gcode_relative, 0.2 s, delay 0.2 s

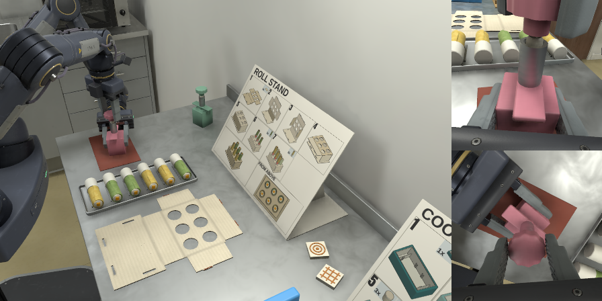R 388 128 1016, 0 1 -100, 72 -70 -1, 41. L 388 117 922, -1 -97 -26, -100 0 0, 51. Base. Camera 537 -944 1610, 15 80 -58, 98 -19 -1

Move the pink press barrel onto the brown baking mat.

T1 G91 G1 X-0.3 Y-0.7 Z0.3 A0.0 B0.0 C0.0 S39.0
T2 G91 G1 X0.0 Y0.0 Z0.0 A0.0 B0.0 C0.0 S40.7
